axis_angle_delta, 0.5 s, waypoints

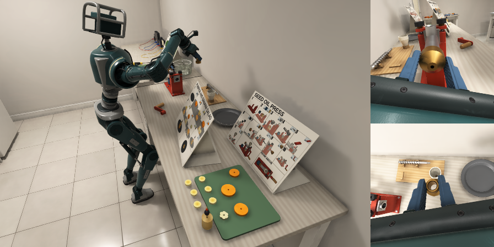R 483 -324 351, 67 5 -74, 8 -100 0, 22. L 496 128 130, -21 -98 0, -92 20 -34, 44. Base. Camera -249 -1486 785, 39 74 -55, 87 -50 -5

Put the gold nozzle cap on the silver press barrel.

right position: 0.0 -0.1 0.0; rotation: -0.65 0.65 -0.40 0.3; gripper: 1.5
left position: -0.1 -0.2 0.0; rotation: -0.22 -0.98 -0.01 34.5; gripper: 3.8
base: -0.1 0.0 0.0
